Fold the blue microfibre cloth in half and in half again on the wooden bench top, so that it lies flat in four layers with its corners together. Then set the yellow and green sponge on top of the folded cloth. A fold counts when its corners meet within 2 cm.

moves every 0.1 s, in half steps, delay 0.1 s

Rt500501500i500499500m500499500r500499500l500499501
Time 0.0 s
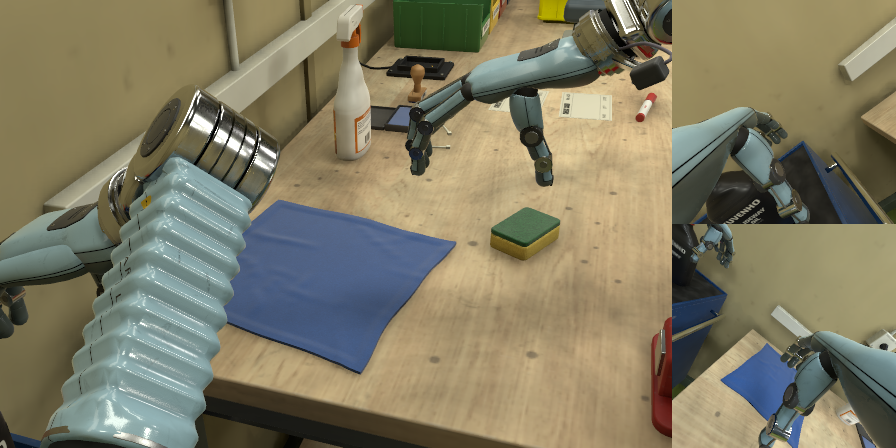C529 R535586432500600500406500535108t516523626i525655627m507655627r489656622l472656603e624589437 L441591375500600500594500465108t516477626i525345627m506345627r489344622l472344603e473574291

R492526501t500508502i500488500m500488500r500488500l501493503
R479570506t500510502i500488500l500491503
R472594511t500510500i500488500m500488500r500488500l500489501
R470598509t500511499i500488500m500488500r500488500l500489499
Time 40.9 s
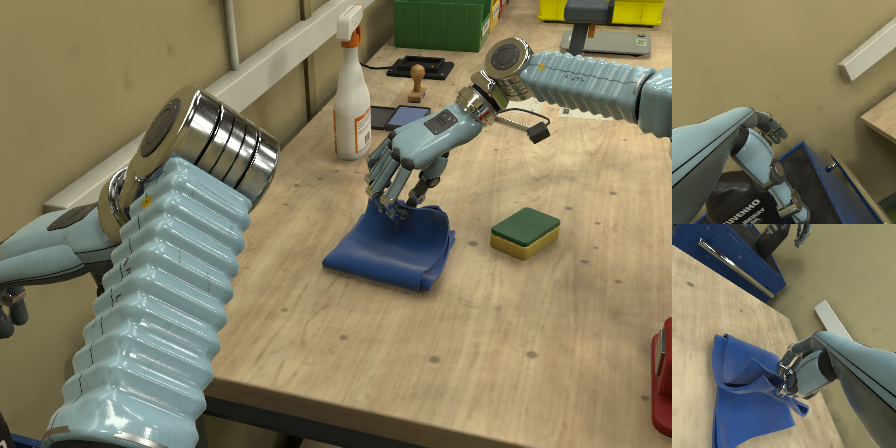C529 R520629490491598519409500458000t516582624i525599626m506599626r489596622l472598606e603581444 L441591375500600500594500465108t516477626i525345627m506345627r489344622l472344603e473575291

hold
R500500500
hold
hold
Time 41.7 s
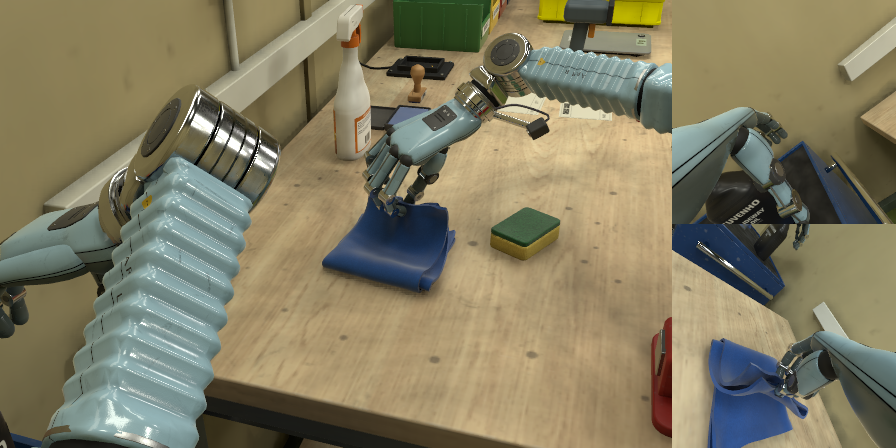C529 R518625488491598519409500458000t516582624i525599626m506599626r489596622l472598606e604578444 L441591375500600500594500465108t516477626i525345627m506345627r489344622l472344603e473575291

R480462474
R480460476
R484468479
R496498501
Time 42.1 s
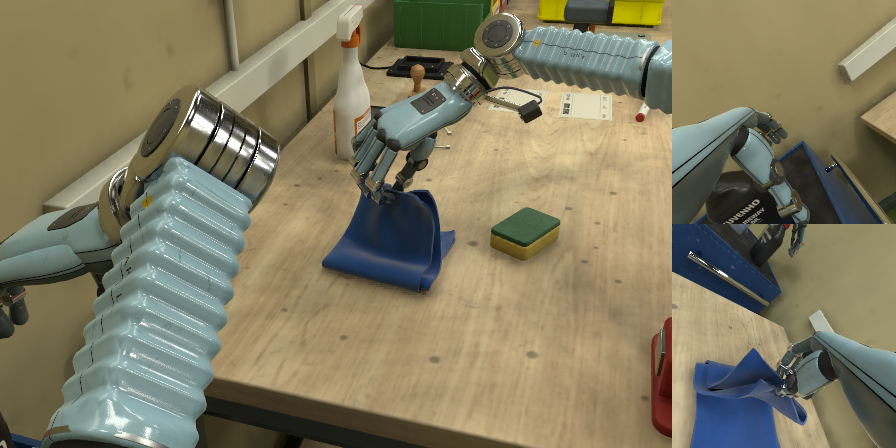C529 R514618483491598519409500458000t516582624i525599626m506599626r489596622l472598606e604573443 L441591375500600500594500465108t516477626i525345627m506345627r489344622l472344603e473575291

R511532528
R518550538
R516552533
R515550529
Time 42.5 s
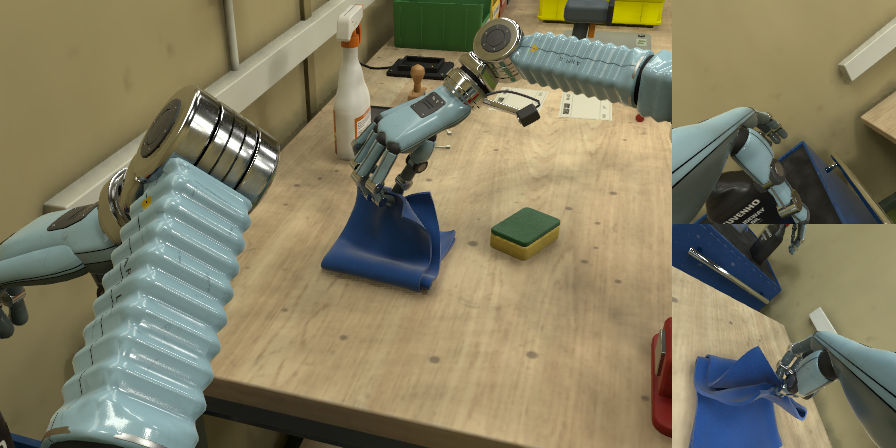C529 R516623487491598518409499458000t516582624i525599626m506599626r489596622l472598606e602578444 L441592375500600500594500465108t516477626i525345627m506345627r489344622l472344603e473575291

R513548529
R513546529
R511540526
R510538522
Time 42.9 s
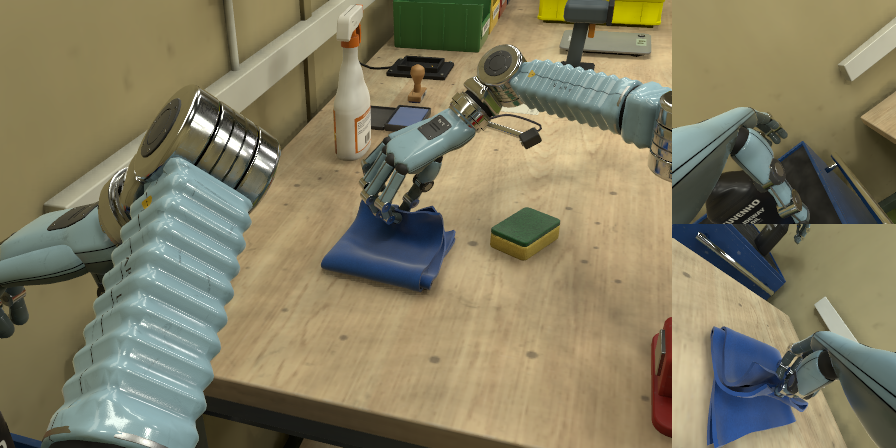C529 R519634494491598518409499458000t516582624i525599626m506599626r489596622l472598606e598587445 L441591375500600500594500465108t516477626i525345627m506345627r489344622l472344603e473575291

R509532516
R504520509
hold
hold
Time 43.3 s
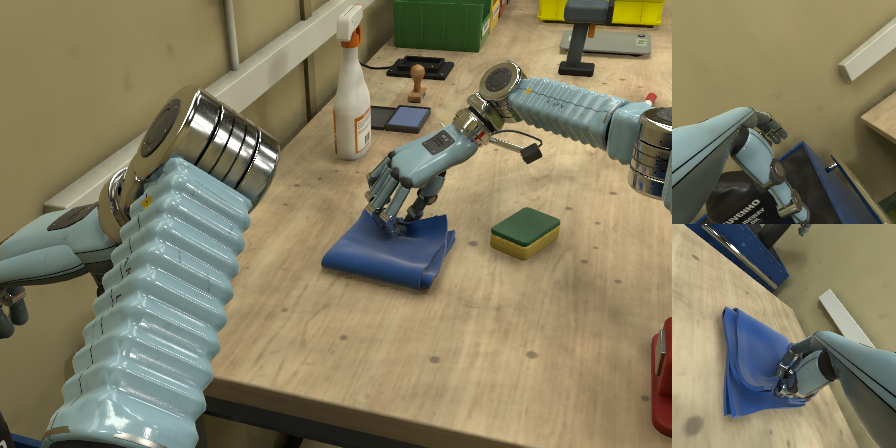C529 R520641498491598518409499458000t516582624i525599626m506599626r489596622l472598606e593592446 L441591375500600500594500465108t516477626i525345627m506345627r489344622l472344603e473575291

hold
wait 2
R502500500
R504500503
hold
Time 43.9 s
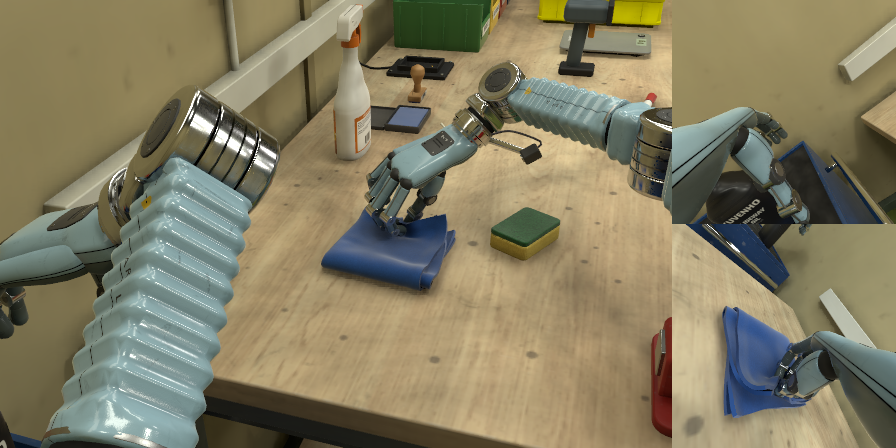C529 R520641498491598519409500458000t516582624i525599626m506599626r489596622l472598606e593591446 L441591375500600500594500465108t516477626i525345627m506345627r489344622l472344603e473575291

R500500500
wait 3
Rt501510495i498492498m500497499r500501500l500501500
R502498500t501502499i499499500m500501500r500505500l500505500
R506498501t500492501i499506501m500506501r500510500l500510500
R506498503t500489503i500511501m500510501r500512500l501512500
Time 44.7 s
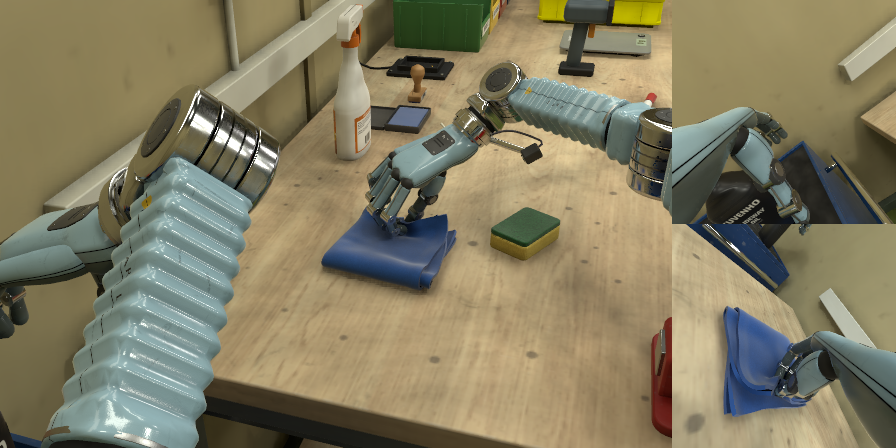C529 R521641498491598519409500458001t516582625i525599626m506600626r489597622l472600606e593591446 L441591375500600500594500465108t516477626i525345627m506345627r489344622l472344603e473575291

R506498503t500486501i500512501m500510501r500510500l500510500
R506498501i500511500m500507500r500507500l500507500
R506496501t501495500i500510500m500505500r500506500l500506500
R506494501t500494501i500509500m500504500r500505500l500505500
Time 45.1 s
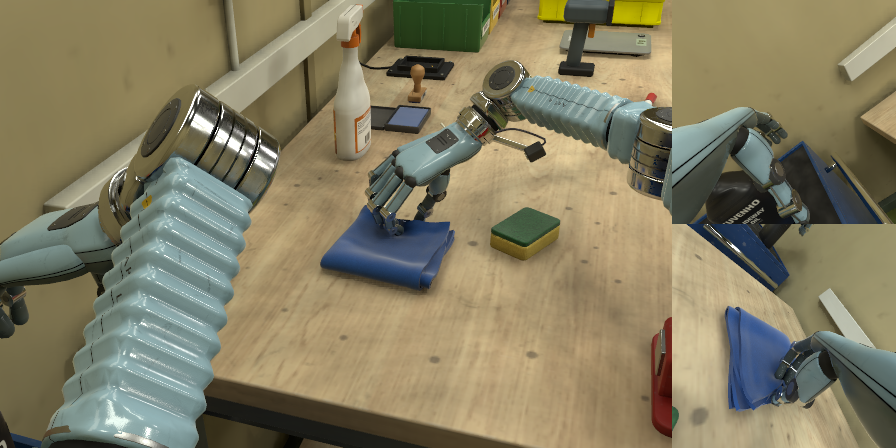C529 R522640499491598519409500458026t516568626i525611627m506611627r489610622l472613607e593591446 L441591375500600500594500465108t516477626i525345627m506345627r489344622l472344603e473575291

R506490501t500495502i500508500m500505500r500505500l500505500
R508482501t499493499i500503500
R509466504t500497498m500505500r500505500l500505500
R511454504500502500500
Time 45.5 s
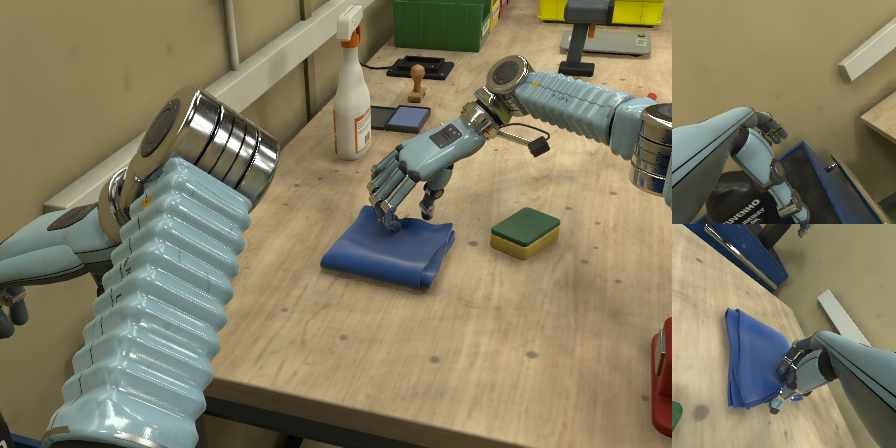C529 R524638499491598519409500458041t516560628i525621627m506616627r489616622l472619607e594590446 L441591375500600500594500465108t516477626i525345627m506345627r489344622l472344603e473575291

R522452502494514497500t501496500i500503500m500506500r500507500l500506499
R533456498489528496500t501494500i500505500m500507500r500507500l500507499
R535460498489532496500t500492500i500506500m500507500r500507500l500507500
R531464497488530498500t500494500e550444483
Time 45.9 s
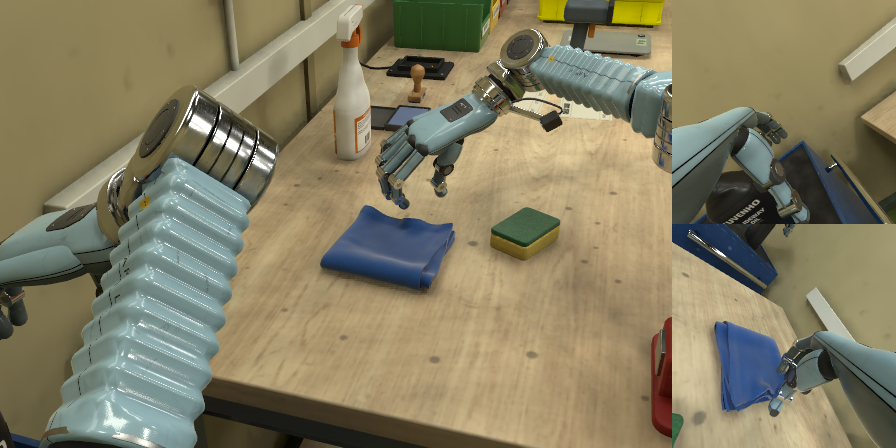C529 R528628500495599515405500469050t516556628i525623627m506623627r489624623l472626606e601582445 L440591375500600500594500465108t516477626i525345627m506345627r489344622l472344603e473575291

R519476497492520499500e528462489
hold
R500498498
hold
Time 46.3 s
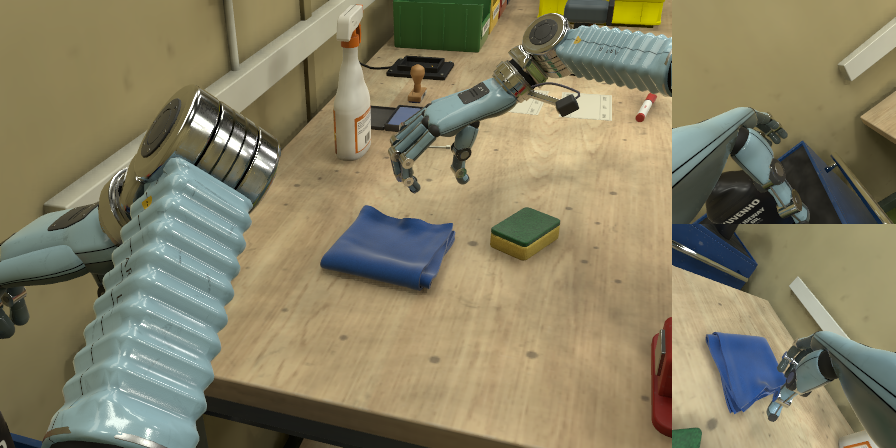C529 R533623499498599510401500484059t516552628i525627627m506627627r489628623l472631606e608573442 L441591375500600500594500465108t516477626i525345627m506345627r489344622l472344603e473575291

Rt500498500i500502500m500502500r500502500l501502500
R511502498498506500500t500497500i500503500m500503500r500503500l501503500
R521506496494514501500l500502500e531490487
R526506492493518503500i500501500m500501500r500501500e541500489
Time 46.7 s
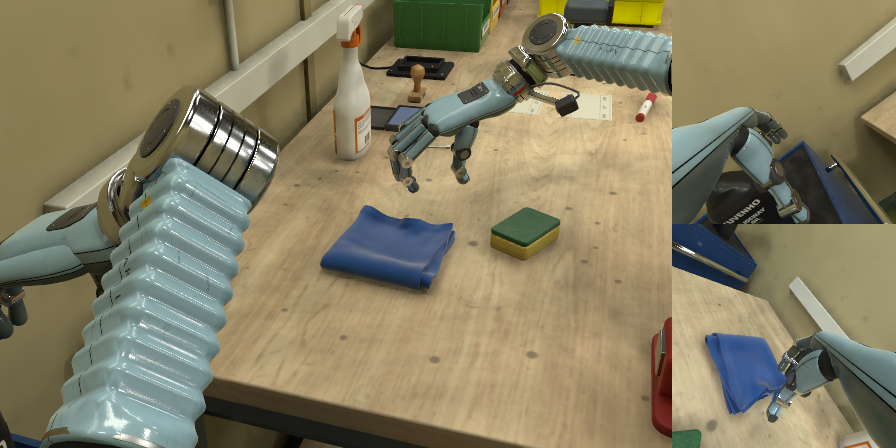C529 R533623499498599510401500485062t516550628i525628627m506628627r489629623l473632606e609572442 L440591375500600500594500465108t516477626i525345627m506345627r489344622l472344603e473575291

R532506494491522503500t500497500i500503500m500503500r500503500l500503500e550508485
R538506495491526503500t500499500i500501500m500501500r500501500l500501500
R541506495491528503500t500495500i500505500m500505500r500505500l500504500
R542504493489530502500t500499500i500501500m500501500r500501500l500501500 L500498498
